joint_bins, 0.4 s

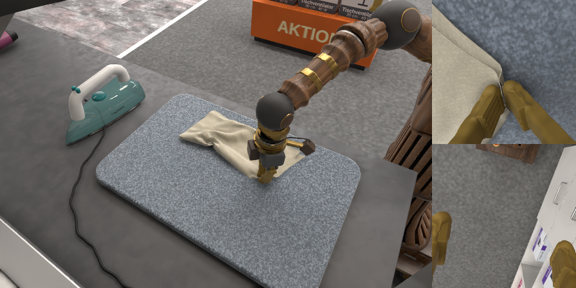R joints 154 2 57 87 -23 -80 58, 363 24 1151, 0 0 -100, 0 100 0, 100. L joints 122 21 -57 65 42 -69 -27, 421 637 946, 0 0 -100, -66 76 0, 2. Torso joints 337. Camera 281 1039 1532, 38 -55 -75, -84 -54 -3

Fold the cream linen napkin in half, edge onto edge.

129 129 128 129 128 128 128 255 135 123 124 140 128 130 132 1 128
